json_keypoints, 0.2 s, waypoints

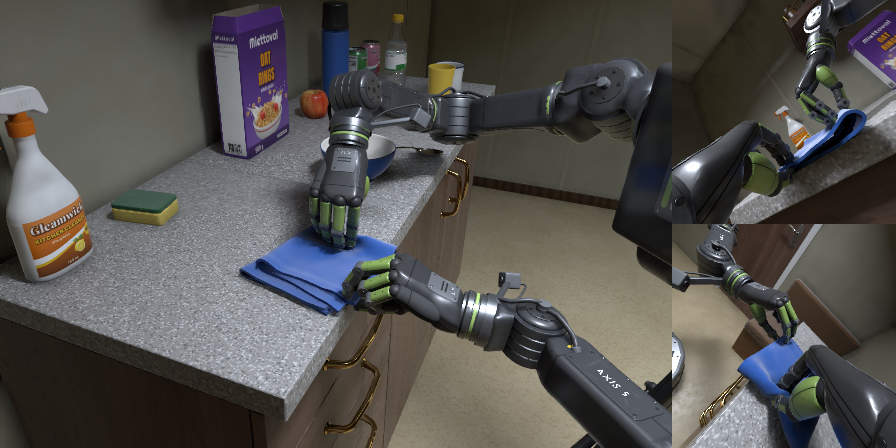R 435 -302 34, 3 3 -100, 53 84 4, 4, tips 14 31 125, 19 50 125, 4 50 126, -13 47 122, -28 49 109. L 470 -186 17, 66 -55 -51, -39 32 -86, 9, tips 15 -35 124, 24 -58 126, 6 -59 125, -10 -40 66, -21 -39 59. Camera 709 340 453, -32 -81 -49, -93 36 0
{"right": {"points": [431.2, -305.8, 153.6, 428.7, -312.4, 33.2, 441.4, -292.4, 34.2], "thumb": [14.4, 31.3, 125.2], "index": [18.7, 49.9, 125.3], "middle": [3.8, 50.3, 125.9], "ring": [-12.6, 47.3, 122.0], "little": [-27.8, 49.3, 109.4]}, "left": {"points": [390.7, -120.0, 78.1, 464.7, -181.5, 5.1, 475.8, -190.7, 29.7], "thumb": [15.1, -35.0, 124.3], "index": [23.8, -58.1, 125.5], "middle": [6.4, -59.1, 125.1], "ring": [-9.8, -39.9, 66.4], "little": [-20.9, -39.3, 59.4]}}

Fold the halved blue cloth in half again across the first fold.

{"right": {"points": [431.2, -305.7, 153.7, 429.7, -310.7, 33.4, 440.3, -293.8, 34.3], "thumb": [17.1, 57.7, 116.0], "index": [19.2, 35.4, 119.5], "middle": [4.4, 43.5, 122.6], "ring": [-12.6, 47.2, 122.0], "little": [-27.7, 49.6, 109.4]}, "left": {"points": [391.3, -119.8, 79.5, 466.6, -182.3, 9.0, 475.4, -189.6, 28.7], "thumb": [15.7, -40.1, 122.8], "index": [22.8, -54.1, 124.6], "middle": [6.4, -56.5, 124.2], "ring": [-9.8, -39.9, 64.4], "little": [-20.8, -39.3, 58.4]}}
